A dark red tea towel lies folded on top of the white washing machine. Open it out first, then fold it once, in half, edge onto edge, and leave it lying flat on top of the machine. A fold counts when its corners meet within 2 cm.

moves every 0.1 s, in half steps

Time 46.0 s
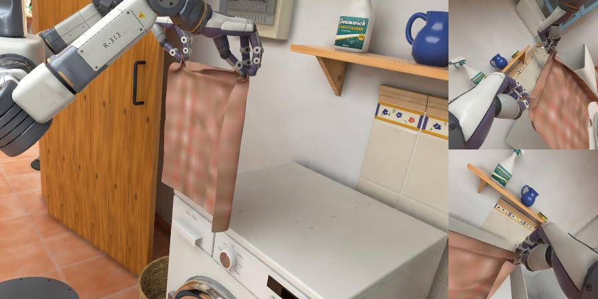C520 R514527444545587521579450536000t514540624i522551626m503549626r488547622l473549609e419552397 L476530492548586486417550524000t519451621i521437625m504451625r488450622l472448609e406505585

hold
hold
hold
hold
hold
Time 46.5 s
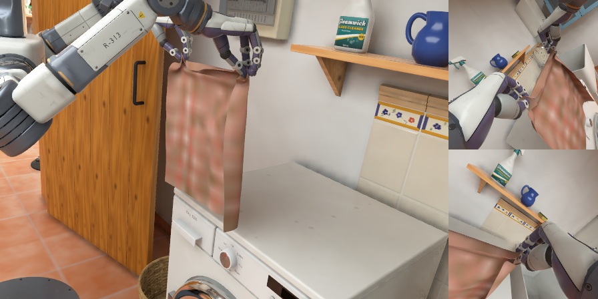C520 R514527444545587521579450536000t514540624i522551626m503549626r488547622l473549609e419552397 L476530492548586486417550524000t519451621i521437625m504451625r488450622l472448609e406505585

hold
hold
hold
hold
hold
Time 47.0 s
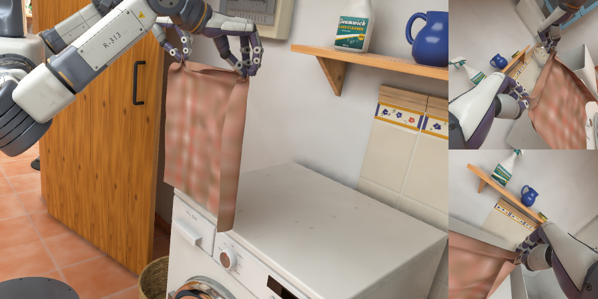C520 R514527444545587521579450536000t514540624i522551626m503549626r488547622l473549609e419552397 L476530492548586486417550524000t519451621i521437625m504451625r488450622l472448609e406505585

hold
hold
hold
hold
hold
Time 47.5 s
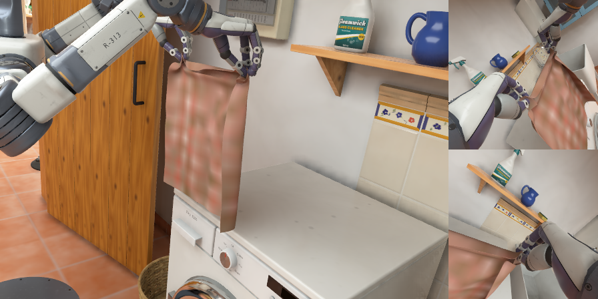C520 R514527444545587521579450536000t514540624i522551626m503549626r488547622l473549609e419552397 L476530492548586486417550524000t519451621i521437625m504451625r488450622l472448609e406505585

hold
R501512502 L499510504
R501524504 L498522508
R500540508 L499540512
R500554515 L499556518e509516519
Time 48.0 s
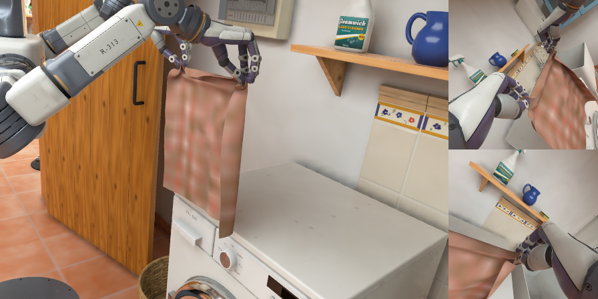C520 R514531445545587521579450536000t514540624i522551626m503549626r488547622l473549609e416552396 L475534493549586486417551524000t519451621i521437625m504451625r488450622l472448609e407507586

R504568522 L502570523e510520523
R511574528 L509574529
R525574532 L523574537
R538568537 L536566543e529564539
R550560545 L550560547e528572541
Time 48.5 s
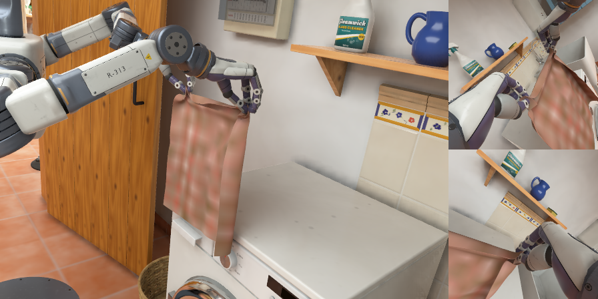C520 R519550454545587521579450536000t514540624i522551626m503549626r488547622l473549609e414554395 L480553502548586486417550524000t519451621i521437625m504451625r488450622l472448609e411516593

R559556549 L557554551e526580540
R561554550501502498500 L559552551e519572536
R562554548499504496500 L557552551501498498500e512558532
R560554547500506494500 L555550548499498496500e507546527
R558554547502508494500 L552548547498496493500e506544522
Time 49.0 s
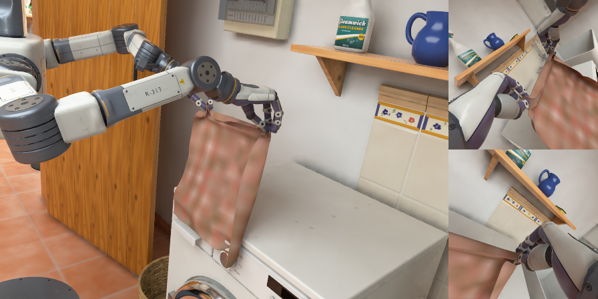C520 R534563466548585520579448533000t514540624i522551626m503549626r488547622l473549609e426556402 L495566514550585486418552523000t519451621i521437625m504451625r488450622l472448609e416532602

R556554546502510492500 L552548547498496491500e505544520
R556556546503510490500 L550548545498496491500
R556554546503510488500 L548546544498494491500
R556554544501512488500 L547546542498494491500
R556556544501512490500 L546548544499494489500
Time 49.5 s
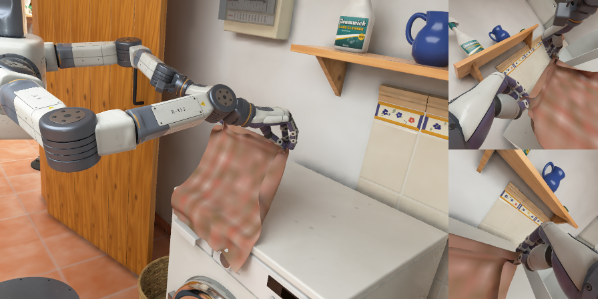C520 R549576478557581517577441524000t514540624i522551626m503549626r488547622l473549609e438563411 L508577524557581486422559519000t519451621i521437625m504451625r488450622l472448609e417544606

R554556546503512490500e542534551 L548548544499494489500e504548507
R554556546503512490500 L548550544499496489500e500544508
R555554544501512490500 L546548544498496491500e500548506
R553554541501510490500 L544548543498496493500
R550554538502508492500 L543548541500496494500
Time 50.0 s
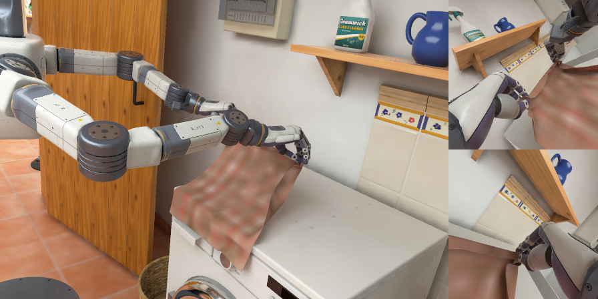C520 R563589490564576514574434516000t514540624i522551626m503549626r488547622l473549609e448573426 L520589534564576486426565515000t519451621i521437625m504451625r488450622l472448609e417557607

R544554535501506496500 L542548538499496496500
R541552532499504498500 L538548535
R540550529499502498500 L536548535501498498500
R538550527 L534548534e499532489
R536552526 L534548534e502530484
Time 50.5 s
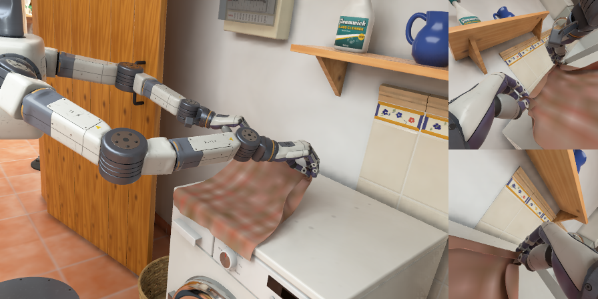C520 R572599497565574513573433514000t514540624i522551626m503549626r488547622l473549609e454581441 L529600541566574487427567515000t519451621i521437625m504451625r488450622l472448609e418567604

R536550526 L534548534e501532482
R533546523 L531544531
R526536519 L526536528
R517528513 L517526521e497528487
R512520508 L510518515e496526491
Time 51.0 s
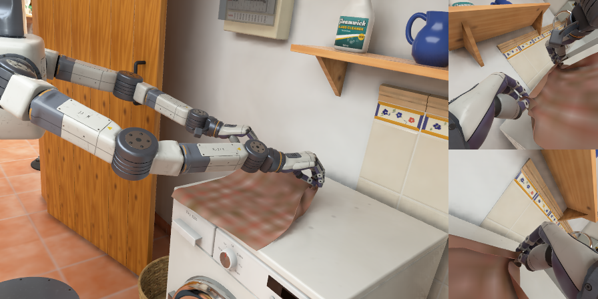C520 R580609503565574513573433514000t514540624i522551626m503549626r488547622l473549609e457584455 L537609547566574487427567515000t519451621i521437625m504451625r488450622l472448609e418574599

R508512502 L504512509
hold
hold
hold
hold
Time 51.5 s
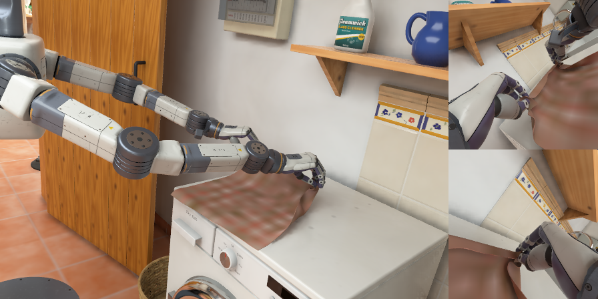C520 R580610504566574513573433514000t514540624i522551626m503549626r488547622l473549609e457584457 L537610547566574487427567515000t519451621i521437625m504451625r488450622l472448609e418576598

L500504506
hold
hold
Rt504521491i498488495m502497497r499504500l499504501 Lt498489494i499513496m500502497r499495500l500496500
Rt502502498i499505500m501510500r499514501l498511501 Lt497508501i499502499m500489500r499489500l498488501
